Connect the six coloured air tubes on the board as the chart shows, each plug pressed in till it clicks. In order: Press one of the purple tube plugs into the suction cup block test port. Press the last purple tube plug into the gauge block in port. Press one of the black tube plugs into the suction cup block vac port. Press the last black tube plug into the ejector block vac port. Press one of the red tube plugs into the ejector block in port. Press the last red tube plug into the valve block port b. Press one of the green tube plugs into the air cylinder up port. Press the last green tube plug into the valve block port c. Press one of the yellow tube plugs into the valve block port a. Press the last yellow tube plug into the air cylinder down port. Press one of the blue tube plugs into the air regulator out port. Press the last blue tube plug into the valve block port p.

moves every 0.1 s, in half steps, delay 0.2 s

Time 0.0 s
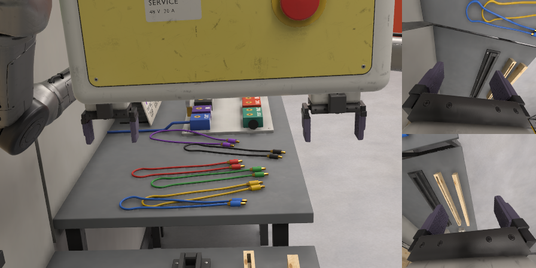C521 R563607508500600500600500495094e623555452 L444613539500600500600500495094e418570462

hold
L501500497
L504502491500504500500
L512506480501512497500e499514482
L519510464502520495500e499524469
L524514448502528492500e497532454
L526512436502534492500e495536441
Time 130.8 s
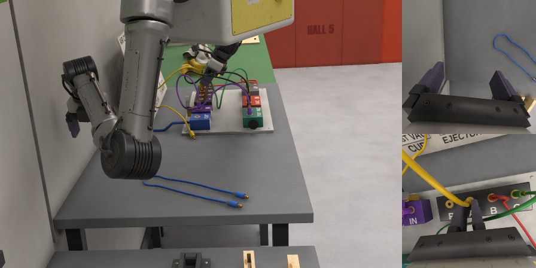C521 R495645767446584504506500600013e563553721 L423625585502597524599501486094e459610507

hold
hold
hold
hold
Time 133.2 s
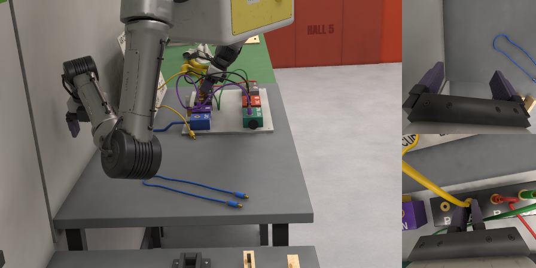C521 R495652767447585503506500600013e559558719 L423625586502597524599501486094e459610507

Re513528486
R502514492499500498500
hold
hold
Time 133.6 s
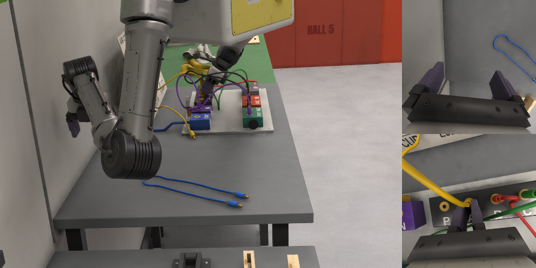C521 R495653767443582504506499600013e561561718 L423625586502597524599501486094e459610507

hold
R502504495
R500498500498500501511
hold
R500496500
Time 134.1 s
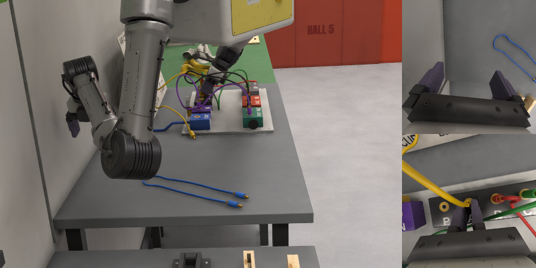C521 R495653767444583504506499600013e561561718 L423625586502597524599501486094e459610507

hold
hold
hold
hold
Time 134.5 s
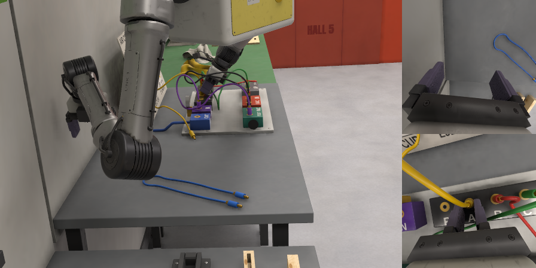C521 R495652767443582504506500600024e561561718 L423625586502597524599501486094e459610507

R503494501
R506486499
R511468499
R511450499500502496512
R509430495497508490500
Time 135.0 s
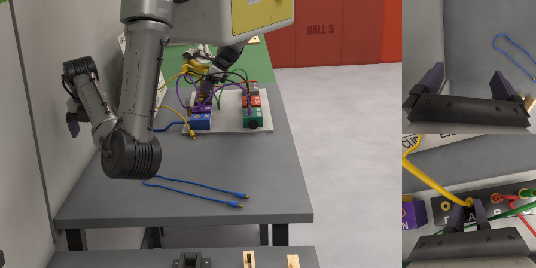C521 R496651767443582504506500600024e564558718 L423625585502597524599501486094e459610507

R503422489493516483500
R499426478490522478500
R494438469490526474500
R491446459488530470500
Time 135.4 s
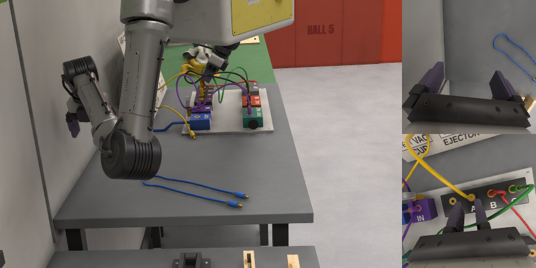C521 R497636765451587506514502599027e569543722 L423625586502597524599501486094e459610507

R486450446486534466500
R482452434487536464500
R479458427488538461500
R478464421487538459500e449474512
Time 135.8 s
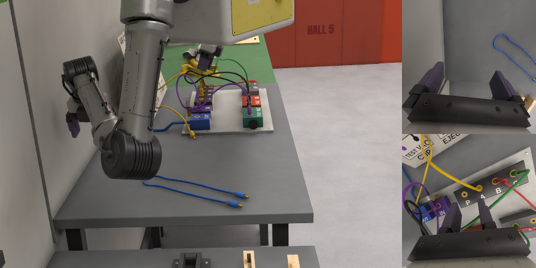C521 R495625756472596506536505593036e567532724 L424625586502597524599501486094e459610507

R475470416485540460500e436474512
R473474412485540460500e432482510
R474478410485538460500e429490507
R474480407484538458500e421492505
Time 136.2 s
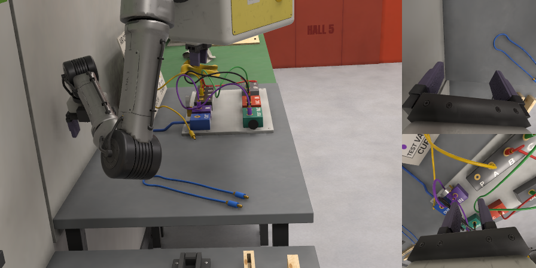C521 R491618742496600503558500581036e560528726 L423625586502597524599501486094e459609507

R473484408484540458500
R472488406485540460500
R472492406485538460500
R472496406485538460500
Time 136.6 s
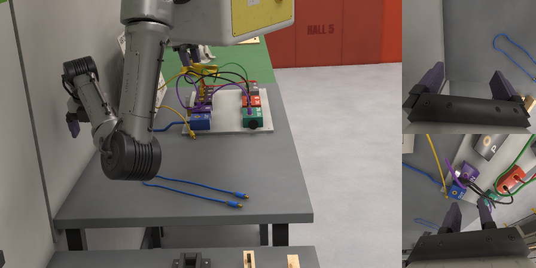C521 R486614723523597490577488563036e545526727 L423625585502597524599501486094e458610507

R470500407485538460500e419520485
R471512409485536465500e424528482
R474534419488532470500e434540479
R479556432491524475500e439554476
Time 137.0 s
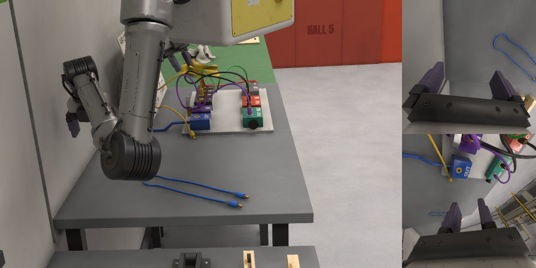C521 R479613702545584469586468539036e525531724 L423625586502597524599501486094e459609507

R484574454494514485500
R490580474496508493500
R497566490
R499544498
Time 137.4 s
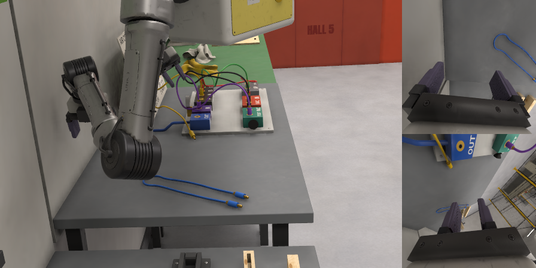C521 R475626690552574457586457529036e514543719 L423625585502597524599501486094e459610507

hold
R501504502
R501500502
hold
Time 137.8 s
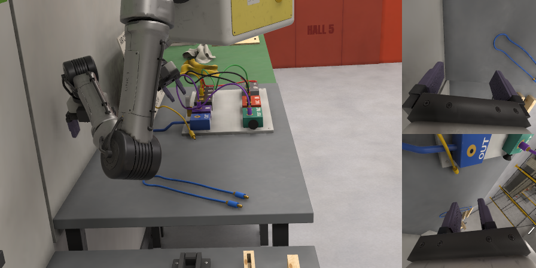C521 R475633689552574456586457528036e513547717 L423625585502597524599501486094e459610507

hold
R500506500 L500506500
R500520500e497516499 L500520500e500518500
R500538500e497534499 L500538500e500536500
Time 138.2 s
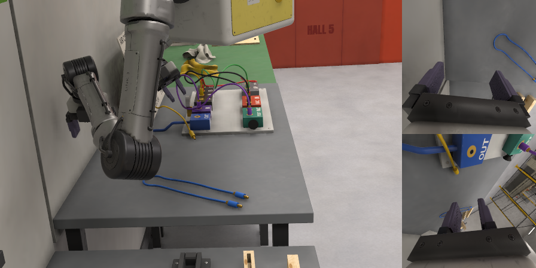C521 R475634689551574456586457528036e513547717 L423625585502597524599501486094e459610507

R502550499e497548499 L500550500e501546497
R500552500e499550498 L500552500e503544496
R500548500e499546498 L500548500e502542499
R499542498e500542500 L500542500e502542499
